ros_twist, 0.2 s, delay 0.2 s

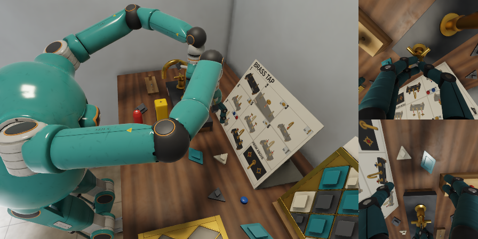R 557 -79 151, 0 0 -100, -100 -1 0, 104, tips 0 -61 146, 12 60 147, -12 60 147. L 558 89 155, -3 -7 -100, 70 71 -7, 0, tips 0 8 145, 12 -9 147, -12 -3 145. Base. Camera 342 -656 692, 15 74 -65, 98 -21 -2

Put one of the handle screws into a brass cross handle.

right_twist: {linear: {x: 0.000, y: 0.000, z: 0.000}, angular: {x: 0.00, y: 0.00, z: 0.00}}
right_gripper: {position: 0.104}
right_thumb: {thumb_x: 0.000, thumb_y: 0.000, thumb_z: 0.000}
right_index: {index_x: 0.000, index_y: 0.000, index_z: 0.000}
right_middle: {middle_x: 0.000, middle_y: 0.000, middle_z: 0.000}
left_twist: {linear: {x: 0.000, y: 0.000, z: -0.005}, angular: {x: 0.00, y: 0.00, z: 0.00}}
left_gripper: {position: 0.000}
left_thumb: {thumb_x: 0.000, thumb_y: 0.000, thumb_z: 0.000}
left_index: {index_x: 0.000, index_y: 0.000, index_z: 0.000}
left_middle: {middle_x: 0.000, middle_y: 0.000, middle_z: 0.000}
cmd_vel: {linear: {x: 0.000, y: 0.000}, angular: {z: 0.00}}
